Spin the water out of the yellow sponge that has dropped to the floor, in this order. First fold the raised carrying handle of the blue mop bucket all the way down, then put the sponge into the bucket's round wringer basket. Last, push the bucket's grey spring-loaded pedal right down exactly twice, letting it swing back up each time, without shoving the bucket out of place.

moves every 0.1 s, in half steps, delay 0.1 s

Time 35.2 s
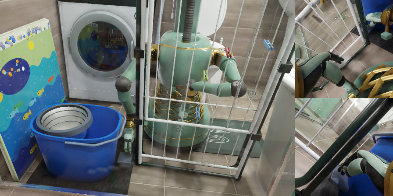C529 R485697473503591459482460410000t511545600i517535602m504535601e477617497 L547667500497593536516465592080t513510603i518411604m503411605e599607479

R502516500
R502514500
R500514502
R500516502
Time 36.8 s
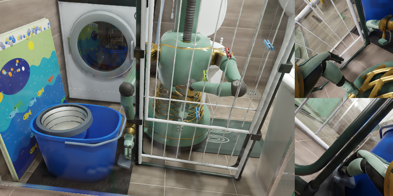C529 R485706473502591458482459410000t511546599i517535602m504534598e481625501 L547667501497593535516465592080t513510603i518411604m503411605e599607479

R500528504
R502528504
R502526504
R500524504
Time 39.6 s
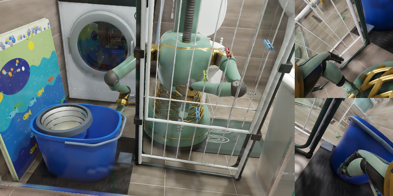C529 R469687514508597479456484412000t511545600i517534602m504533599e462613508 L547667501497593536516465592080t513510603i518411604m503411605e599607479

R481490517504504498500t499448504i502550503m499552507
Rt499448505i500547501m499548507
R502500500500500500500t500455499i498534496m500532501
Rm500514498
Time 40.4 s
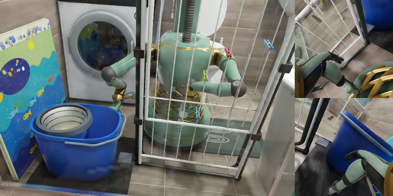C529 R465684518510598482452489413081t513490603i518589604m503589606e460610509 L547667501497593536516465592080t513510603i518411604m503411605e599607479

hold
hold
hold
hold
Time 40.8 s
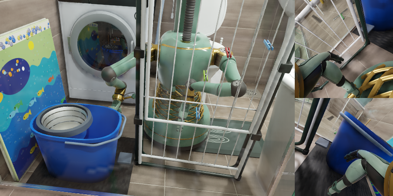C529 R465684518510598482453489413081t513489603i518589604m503589606e460610509 L547667501497593536516465592080t513510603i518411604m503411605e599607479

hold
hold
hold
hold
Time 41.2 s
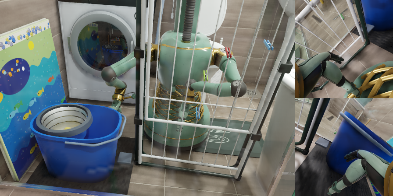C529 R465684518510598482453489413081t513489603i518589604m503589606e460610509 L547667501497593536516465592080t513510603i518411604m503411605e599607479

hold
hold
hold
hold
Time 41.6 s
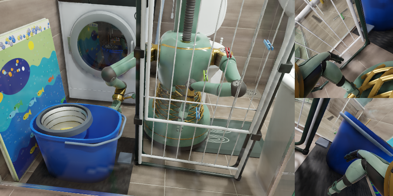C529 R465684518510598482453489413081t513489603i518589604m503589606e460610509 L547667501497593536516465592080t513510603i518411604m503411605e599607479

hold
hold
hold
hold
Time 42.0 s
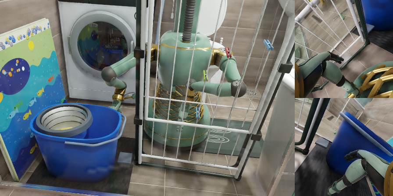C529 R465684518510598482453489413081t513489603i518589604m503589606e460610509 L547667501497593536516465592080t513510603i518411604m503411605e599607479

done
